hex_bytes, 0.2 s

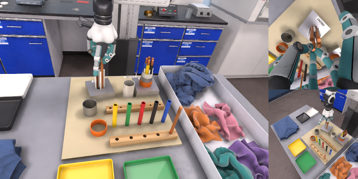R -89 354 603, -3 100 3, 98 2 21, 5, tips 0 -12 147, 89 -29 145, 7 8 146, -6 7 146, -89 -29 145. Camera 548, 7 63 77, 99 -11 0

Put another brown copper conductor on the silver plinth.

80A7F981A800800800FFF800800800800800800800800800800800800800800800
